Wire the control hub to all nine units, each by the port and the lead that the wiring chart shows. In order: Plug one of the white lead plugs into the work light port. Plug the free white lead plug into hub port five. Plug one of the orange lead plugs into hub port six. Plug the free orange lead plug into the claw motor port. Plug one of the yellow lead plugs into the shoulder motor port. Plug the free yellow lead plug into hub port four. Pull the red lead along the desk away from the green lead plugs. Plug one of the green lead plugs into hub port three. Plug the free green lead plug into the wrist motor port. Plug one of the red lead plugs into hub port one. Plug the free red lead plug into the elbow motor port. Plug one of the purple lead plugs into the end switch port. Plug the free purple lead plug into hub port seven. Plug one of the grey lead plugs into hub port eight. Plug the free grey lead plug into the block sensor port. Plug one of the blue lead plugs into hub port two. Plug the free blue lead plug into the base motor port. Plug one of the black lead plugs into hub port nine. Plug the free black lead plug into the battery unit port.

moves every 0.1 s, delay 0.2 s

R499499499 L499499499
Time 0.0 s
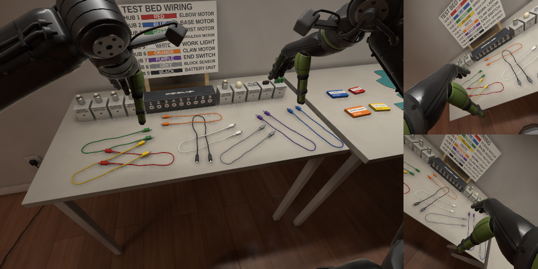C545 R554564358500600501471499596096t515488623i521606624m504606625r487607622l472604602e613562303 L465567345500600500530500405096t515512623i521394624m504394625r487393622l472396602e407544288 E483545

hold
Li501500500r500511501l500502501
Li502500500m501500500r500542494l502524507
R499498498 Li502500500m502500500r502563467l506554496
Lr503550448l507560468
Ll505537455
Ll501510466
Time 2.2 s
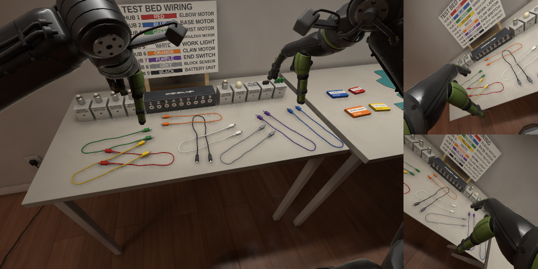C545 R554564358500600501471499596096t515488623i523606624m506606625r490540566l479539560e613562303 L465567345500600501529501404096t515512623i523394624m506394625r490460566l479461560e407544288 E483545

L496493511508504502500
L495491514510505503500e495496496
L494488517512507504500e494495495
L493486519515508506500e494495495
L493482520517510508500e492496494
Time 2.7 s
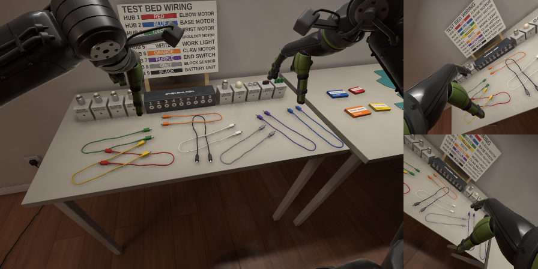C545 R554564358500600501471499596096t515488623i523606624m506606625r490540566l479539560e613561303 L462563353496598517520518404096t515512623i523394624m506394625r490460566l479461560e404542286 E483545

L493479520518511510500e491497493
L492476520520512512500e490497492
L493473519522514515500e488496490
L494470517523515518500e488494489
L495469513523516521500e488497489
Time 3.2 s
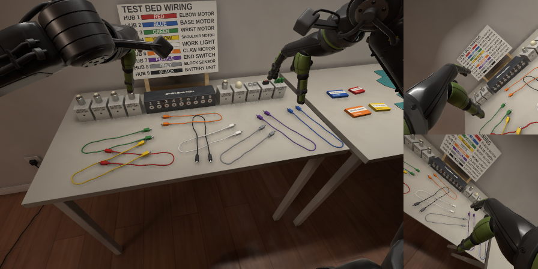C545 R554564358500600501471499596096t515488623i523606624m506606625r490540566l479539560e613561303 L458549368482580557487555418096t515512623i523394624m506394625r490460566l479461560e399540282 E483545

L498468508524517524500e487498488
L500470504524518528500e487497487
L503473499524518531500e486496485
L506477493524518534500e487496485
L509484488523519537500e486497484
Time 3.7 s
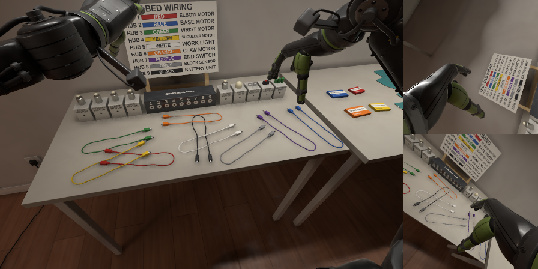C545 R554564358500600501471499596096t515488623i523606624m506606625r490540566l479539560e613561303 L458531372476534591432561459096t515512623i523394624m506394625r490460566l479461560e392537275 E483545

L510492483522519540500e486498483
L511502479522519542500e487499483
L510513476521519544500e487499482
L507523473519519545500e488497481
L502533471517519546500
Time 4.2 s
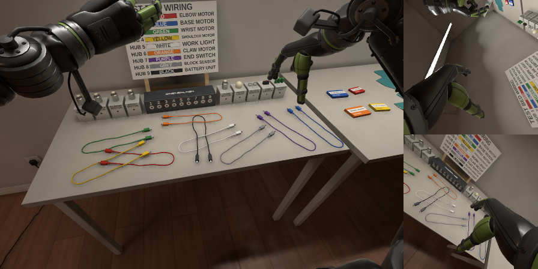C545 R554564358500600501471499596096t515488623i523606624m506606625r490540566l479539560e613562303 L465531362505484599400495505096t515512623i523394624m506394625r490460566l479461560e385535265 E483545

L496542470515519547500
L489550470513519547500
L481555470510519546500e490501481
L472558469507519546500
L463560469505519545500
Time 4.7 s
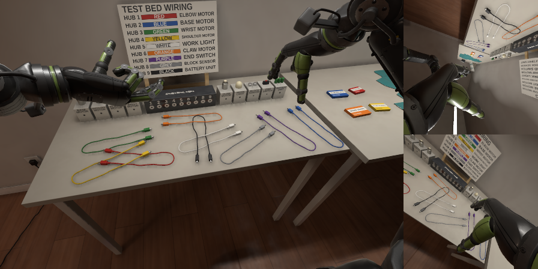C545 R554564358500600501471499596096t515488623i523606624m506606625r490540566l479539560e613561303 L462558346556488582448418523096t515512623i523394624m506394625r490460566l479461560e378534254 E483545

L455558469502519544500e492502482
L449554468499518543500e493503483
L443549468496516541500
L440543467494515538500
L439536467492514536500
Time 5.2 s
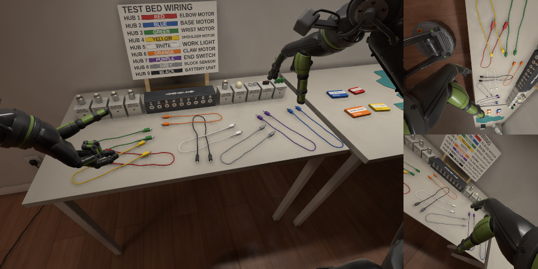C545 R554564358500600501471499596096t515488623i523606624m506606625r490540566l479539560e614562303 L438588329570536561525407527096t515512623i523394624m506394625r490460566l479461560e374536243 E483545

L439529467490512534500
L441522468489510531500
L445515469489508529500
L449510469488507526500e497506489
L453505470488505523500
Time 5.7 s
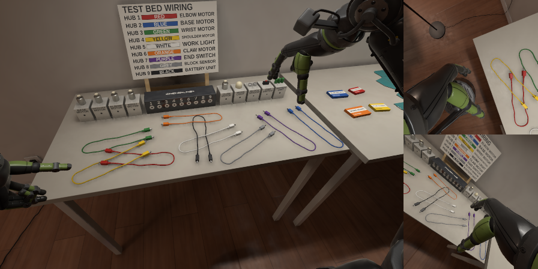C545 R554564358500600501471499596096t515488623i523606624m506606625r490540566l479539560e614562303 L405605310544582536579445528096t515512623i523394624m506394625r490460566l479461560e371537233 E483545

L459502473488504521500
L465499475489503518500
L470498478490502515500
L475497481492501513500
L480496484493501511500
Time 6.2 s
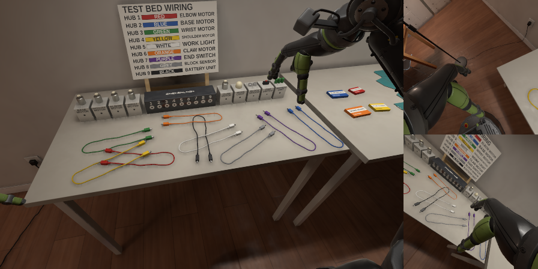C545 R554564358500600501471499596096t515488623i523606624m506606625r490540566l479539560e614562304 L380606294511599512595487529096t515512623i523394624m506394625r490460566l479461560e370540228 E483545

L485496486494500508500
L490496490496500505500
L495498494498500503500
L498499497499500502500
hold
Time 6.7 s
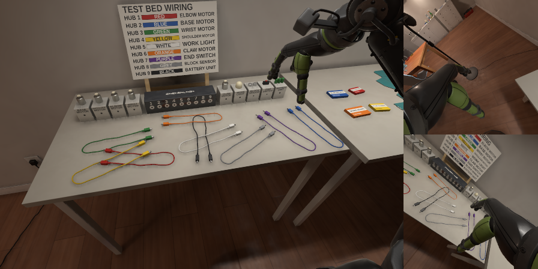C545 R554564358500600501471499596096t515488623i523606624m506606625r490540566l479539560e614562304 L373605289500600504596499529096t515512623i523394624m506394625r490460566l479461560e370541225 E483545

hold
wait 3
L501498498
hold
hold
hold
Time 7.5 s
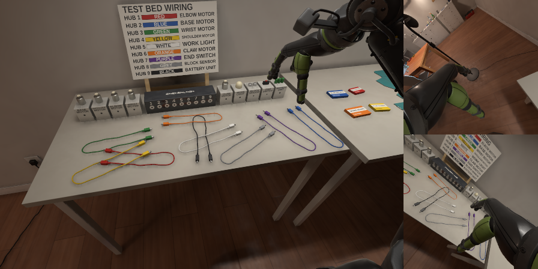C545 R554564358500600501471499596096t515488623i523606624m506606625r490540566l479539560e614562304 L373605288499600503596500529096t515512623i523394624m506394625r490460566l479461560e370541225 E483545

E511505
E534515
E557524
E565527
E551521
hold
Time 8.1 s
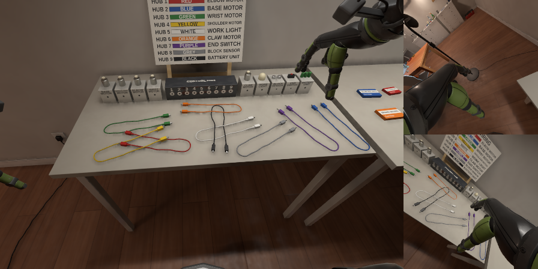C550 R581562344500600501493499600096t515488623i523606624m506606625r490540566l479539560e627560278 L389603316500600503600500507096t515512623i523394624m506394625r490460566l479461560e371539256 E496550

hold
hold
hold
hold
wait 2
B503501499
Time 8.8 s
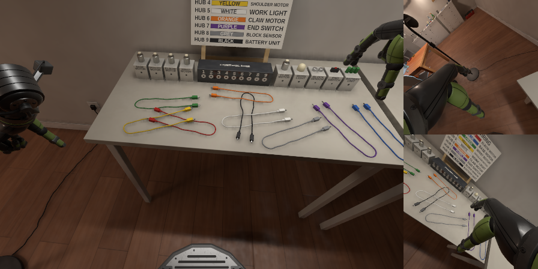C552 R588562339500600501500499600096t515488623i523606624m506606625r490540566l479539560e629560270 L395603324500600503600500500096t515512623i523394624m506394625r490460566l479461560e373539265 E500552

B511505498
B521509496
B531513493
B539517491
B546520490
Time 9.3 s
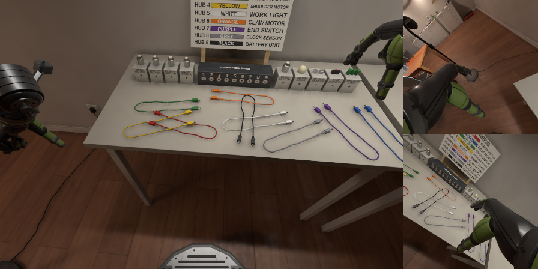C551 R588562339500600501500499600096t515488623i523606624m506606625r490540566l479539560e630560269 L394603325500600504600500500096t515512623i523394624m506394625r490460566l479461560e374539264 E500552

B551521490
B555523489
B557524488
B558524487
B556523488
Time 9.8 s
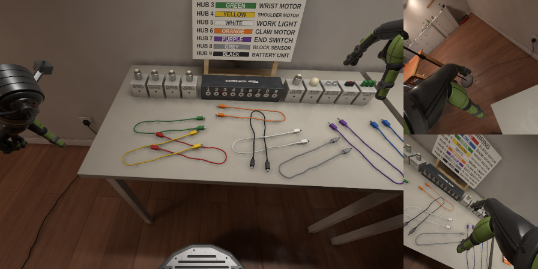C552 R588562339500600501500499600096t515488623i523606624m506606625r490540566l479539560e629560270 L395603324500600504600500500096t515512623i523394624m506394625r490460566l479461560e373539265 E500552

B552522489
L501498498 B547520490
B541517491
B533513493
B524510495
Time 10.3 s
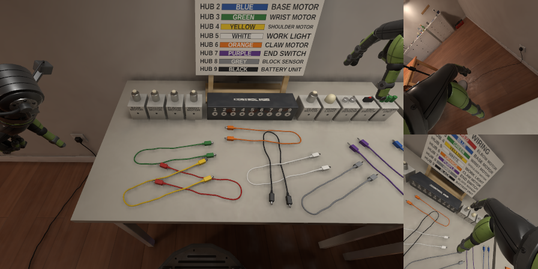C552 R588562338501600500500500600096t515488623i523606624m506606625r490540566l479539560e631559267 L395603324500600503600500500096t515512623i523394624m506394625r490460566l479461560e374539262 E500552

B514506497
hold
hold
hold
hold
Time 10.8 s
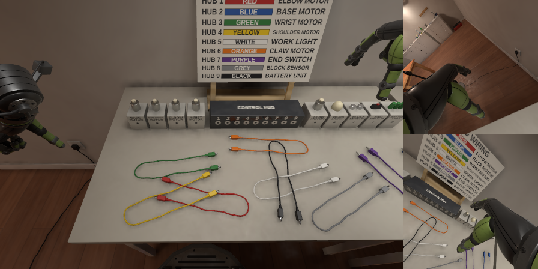C552 R588561338500600501500499600096t515488623i523606624m506606625r490540566l479539560e630559268 L395603323500600503600500500096t515512623i523394624m506394625r490460566l479461560e373539264 E500552

hold
hold
hold
hold
R501507496500501500500t500502501i500497501m500498500
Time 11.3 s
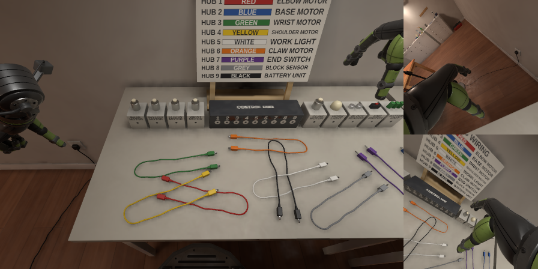C552 R588562339500600500500500600096t515488623i523606624m506606625r490540566l479539560e629560269 L395603324500600503600500500096t515512623i523394624m506394625r490460566l479461560e373539265 E500552

R502516495500504500500t500512501i500485501m500488500
R503521495500513500500t500511501
R503522495500522500500t500513501i501489500m500488500
R503524494500530500500t500512500i501490500m500488500
R502526494500535500500t500512500i500489500m500488500
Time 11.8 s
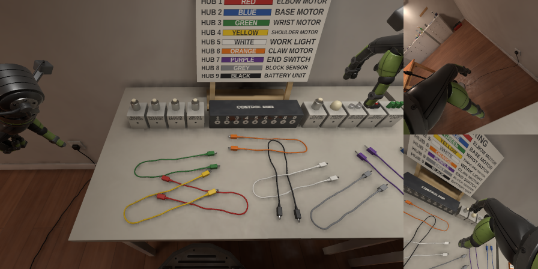C552 R589570337500600500519500598077t515500624i523590626m506594625r490540566l479539560e631561266 L395603324500600503600500500096t515512623i523394624m506394625r490460566l479461560e373539265 E500552

R502526494500537500500t500511500i500489500m500488500e493505515
R502524494500538500500t500511500i500488500m500488500e494498516
R502519495500533500500t500510500i500488500m500488500e495487514
R501515496500527500500t500509500m500488500e498478510
R502513496500525500500t500510500i500494500m500495500e498472509
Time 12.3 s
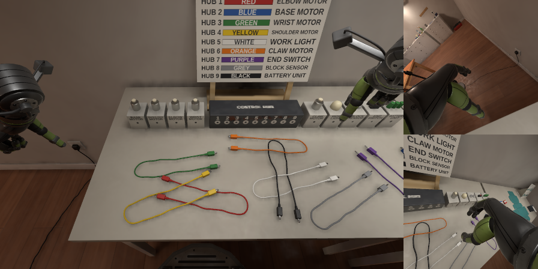C552 R591584334499600501576500565040t515518625i524572626m506574625r490540566l479539560e628561272 L395603324500600503600500500096t515512623i523394624m506394625r490460566l479461560e373539265 E500552

R502515495500526500500t500504500m500495500e495470511 Le500498499
R502516496500528500500t500504500e492470513
R503517495500531499500t500504499i500497499m500497499e489474516
R503518495500535499500t500502500i500499500m500499500e486478519
R503521495500538500500t500501500e486485519
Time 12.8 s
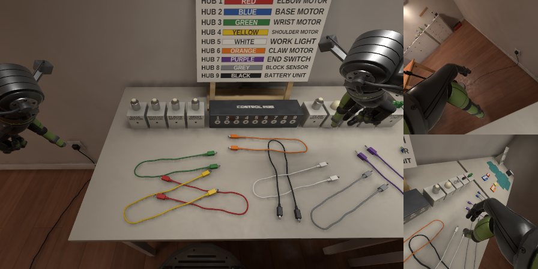C552 R592593333500600502598500519023t515527625i524565626m506565625r490540566l479539560e625545279 L395603324500600503600500500096t515512623i523394624m506394625r490460566l479461560e374538265 E500552

R503522494501539500500i500501500e486491518
R503523494501539499500e485488517
R503523494501539500500e485489516
R503522494501538500500e490499512
R503523494500536500500e494510510
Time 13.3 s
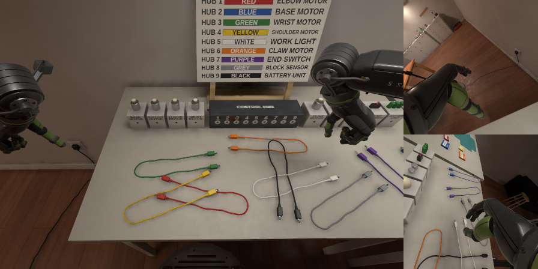C552 R593606330501600502585500448022t515528625i524565625m506565626r490540566l479539560e617538288 L395603324500600503600500500096t515512623i523394624m506394625r490460566l479461560e374538265 E500552

R503524494500534500500e497514507
R503523495501530500500e499513504
R503521495501525500500
R502519495500520500500
R502517495500514500500
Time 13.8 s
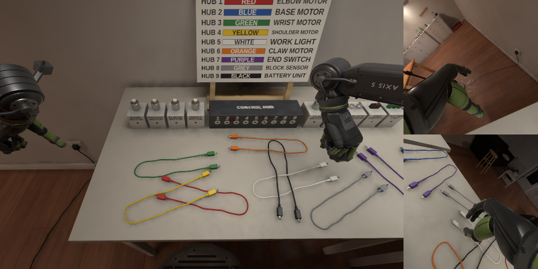C552 R594619328503600501540500408022t515528625i524565625m506565626r490540566l479539560e615544291 L395603324500600503600500500096t515512623i523394624m506394625r490460566l479461560e373538265 E500552

R502514496
R502510497
R501504498500500500500
hold
hold
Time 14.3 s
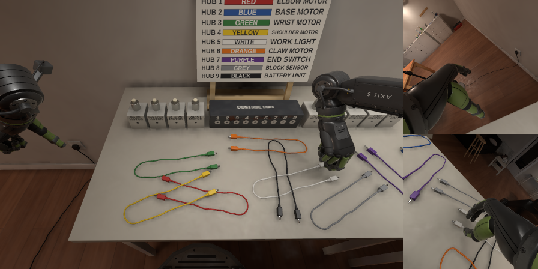C552 R595626326503600500528500404022t515528625i524565625m506565626r490540566l479539560e616548291 L395603324500600503600500500096t515512623i523394624m506394625r490460566l479461560e373538265 E500552

hold
hold
hold
R501498499
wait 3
R500501499
R501503499
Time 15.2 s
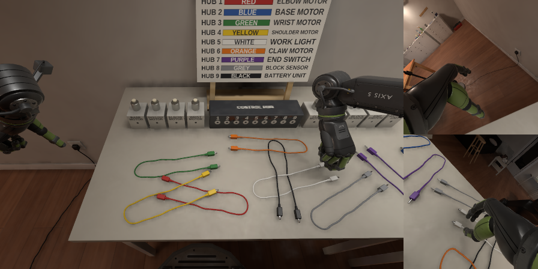C552 R595625326503600501528500404022t515528625i524565625m506565626r490540566l479539560e616548291 L395603324500600503600500500096t515512623i523394624m506394625r490460566l479461560e374538265 E500552

R502504499
R502504500
R502504500501501500500
R502505500
R502505500
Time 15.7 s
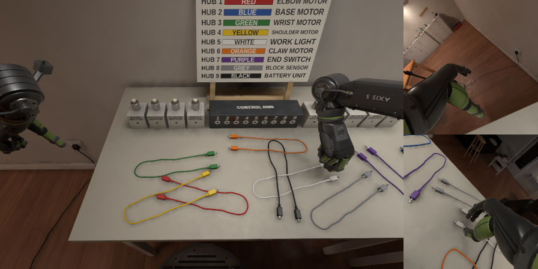C552 R596628326503600501527500404022t515528625i524565625m506565626r490540566l479539560e616549291 L395603324500600503600500500096t515512623i523394624m506394625r490460566l479461560e374538265 E500552

R502504499
R502504499
R502504500
R501504500
R500504499500501500500
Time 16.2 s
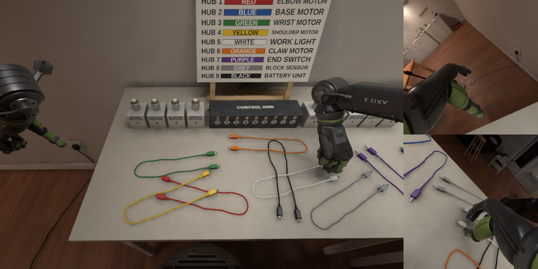C552 R597631327503600501527500404022t515528625i524565625m506565626r490540566l479539560e615550292 L395603324500600503600500500096t515512623i523394624m506394625r490460566l479461560e373538265 E500552

R500505499
R500505499
R500503499
R501501499
R501501499
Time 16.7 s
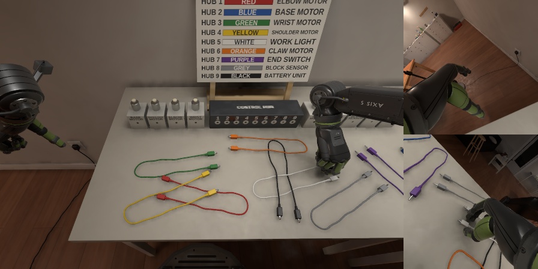C552 R597634327503600501526500403022t515528625i524565625m506565626r490540566l479539560e615552292 L395603324500600503600500500096t515512623i523394624m506394625r490460566l479461560e373538265 E500552

R500501499
R500501500
R500501500
R500501499
hold
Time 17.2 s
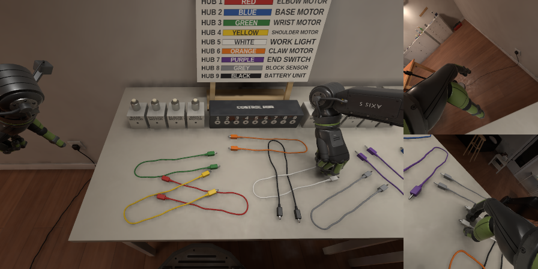C552 R597635327503600501526500403022t515528625i524565625m506565626r490540566l479539560e615552292 L395603324500600503600500500096t515512623i523394624m506394625r490460566l479461560e374538265 E500552

R500501499
R500501499
R500501499
R500501499
R500501499
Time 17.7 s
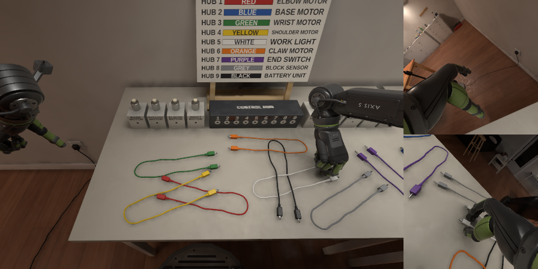C552 R597636327503600501526500403022t515528625i524565625m506565626r490540566l479539560e615553292 L395603324500600503600500500096t515512623i523394624m506394625r490460566l479461560e374538265 E500552

R500501499
hold
R500499499
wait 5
R501500500m501501500
hold
R500501499
hold
hold
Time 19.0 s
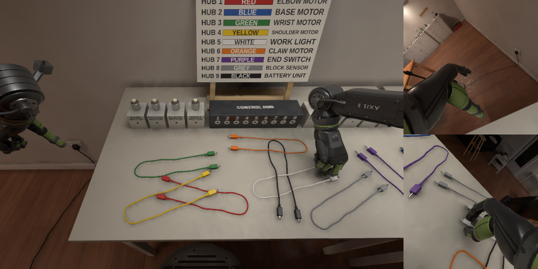C552 R597636327503600501526500403022t515528624i524565625m507565625r490540566l479539560e615553293 L395603324500600503600500500096t515512623i523394624m506394625r490460566l479461560e374538265 E500552

R500500499t500505500i500495500m499496500
Rm499495500
R500500500t500506500i500495500
Rt500506500i500495500m500495500
Rt500505500i500495500m500495500
Ri500499500m500495500
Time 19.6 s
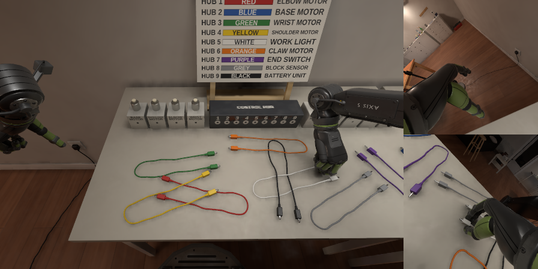C552 R597636327503600501526500403010t516533625i524559626m506559625r490540566l479539560e614553293 L395603324500600503600500500096t515512623i523394624m506394625r490460566l479461560e374538265 E500552

Rt499501499m500495500
Rt500509498i499495499m500498499
Rt501520493i498490497m500494496r500500498l500500498
Rt503530488i497486495m499490494r500500497l501500497
Rt503530486i497485494m499487493r500500497
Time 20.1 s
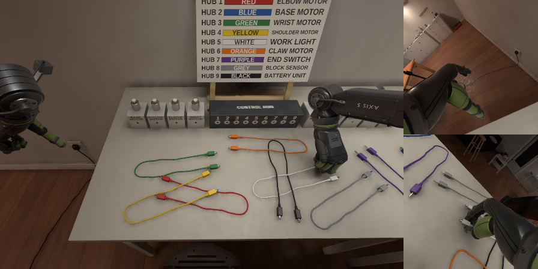C552 R597636327503600501526500403006t515535625i524557626m506557625r490540565l478539559e614553293 L395603324500600503600500500096t515512623i523394624m506394625r490460566l479461560e374538265 E500552

R500499498t503530487r500500497l501501497
R499495498r500500497
R499488498500499500500r500500497l500500498
R498481498i496484494r500500497l500500498
R497476498500498500500
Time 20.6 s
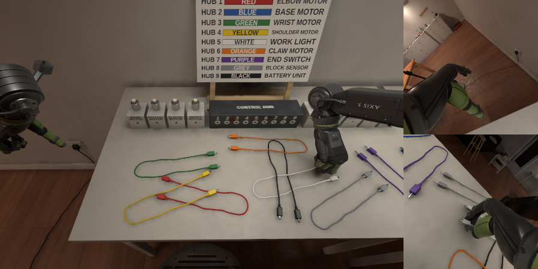C552 R597634327503600501527500404005t515536625i525557626m506557625r490540561l479540555e615552292 L395603324500600503600500500096t515512623i523394624m506394625r490460566l479461560e373538265 E500552

R496470498500495501500r500501497l500501498
R495465498500491501500
R494461497500487500500
R494458497499484499500i497484493r499501499l500501498
R494457497499482500500e500478495
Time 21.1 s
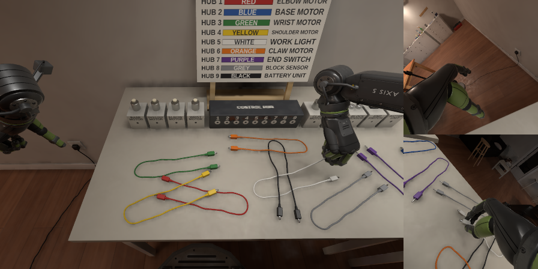C552 R594617326502600502540501408005t515537625i524557626m506557625r491540557l479541552e617545289 L395603324500600503600500500096t515512623i523394624m506394625r490460566l479461560e373538265 E500552

R494457497500482500500e497471495
R494459497500482500500t504530487r500502499e496470494
R494461497500482500500e495471494
R493462496500481500500e495473493
R493464496499481500500e495475492
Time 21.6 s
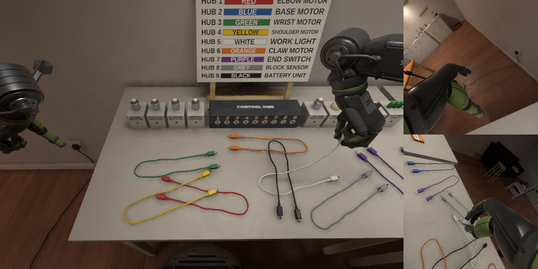C552 R591594325502600503569501427005t514536625i524557626m506557625r490543556l478542551e616530285 L395603324500600503600500500096t515512623i523394624m506394625r490460566l479461560e374538265 E500552

R494465497500482500500e494475491
R494465497501482499500e494473488
R493466495506482496500e497477485
R492467494512482494500e501481482
R492467494515482494500e501479476
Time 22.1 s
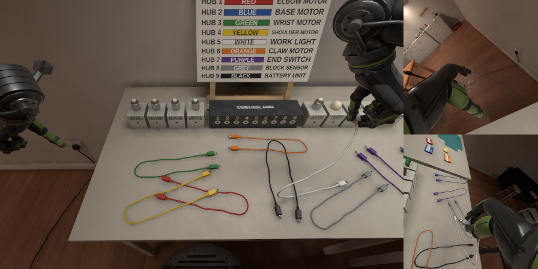C552 R587575323503600507590500456005t514536625i524557626m506557625r490543556l478542551e614516279 L395603324500600503600500500096t515512623i523394624m506394625r490460566l479461560e374538265 E500552

R493468494515482495500e503482474
R493468493515481497500e508491473
R493468493516481498500e513500474
R494469494516482499500e516509476
R494469494516482500500
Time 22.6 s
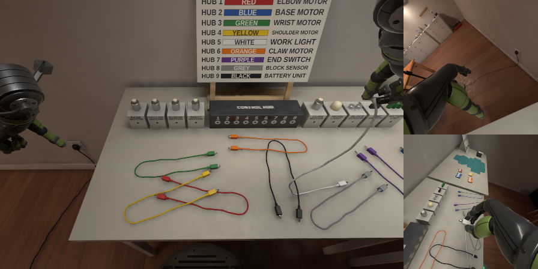C552 R582556321502591541600500494005t514536625i524557626m506557625r490543556l478542551e618510265 L395603324500600503600500500096t515512623i523394624m506394625r490460566l479461560e374538265 E500552

R494468494516482501500
R495468495516482502500
R495468495516481503500e520531483
R495468495516481504500e519536488
R495468496515482506500e516535489
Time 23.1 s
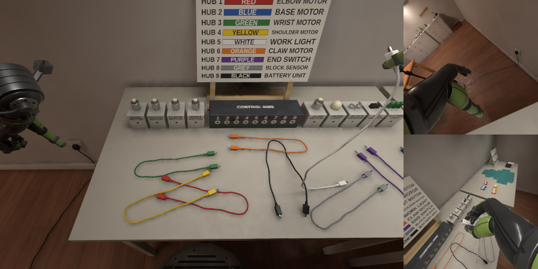C552 R578539320484577562597500526005t514536625i524557626m506557625r490543556l478542551e628521253 L395603324500600503600500500096t515512623i523394624m506394625r490460566l479461560e374538265 E500552

R494466496514482507500e513532489
R494464496514481508500e510530489
R494463496514481509500e508527489
R493462496514482510500e506522491
R493459497513482511500
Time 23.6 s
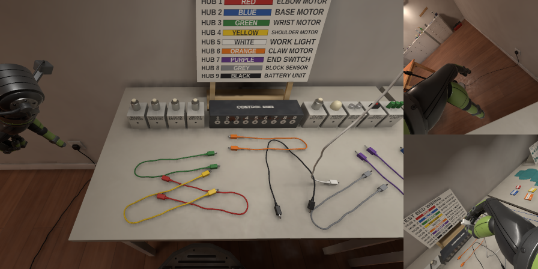C552 R573519318451554569582500558005t514536625i524557626m506557625r490543556l478542551e634537247 L395603324500600503600500500096t515512623i523394624m506394625r490460566l479461560e374538265 E500552

R492457497512482511500
R492455497511483511500
R492456497507488509500
R492458497504493506500
R491461497
